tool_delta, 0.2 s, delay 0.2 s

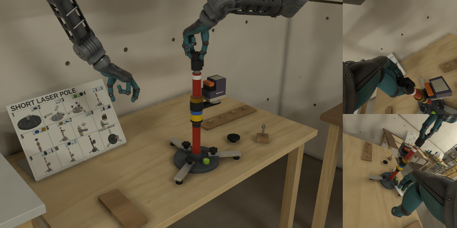R -187 511 1238, 0 100 0, 100 0 1, 57, tips 15 11 124, 24 82 125, 7 83 125, -10 40 66. L 81 366 1269, 0 100 -1, 75 0 -66, 23, tips 15 -27 124, 23 -65 125, 6 -65 125, -10 -43 56. Base. Camera 805, -1 42 91, 100 2 0

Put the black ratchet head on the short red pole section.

R500500500500500500501t500499500i500500500r500500500 L500500507500500500485t501480494i499508498m500512495r500500500 B500500500
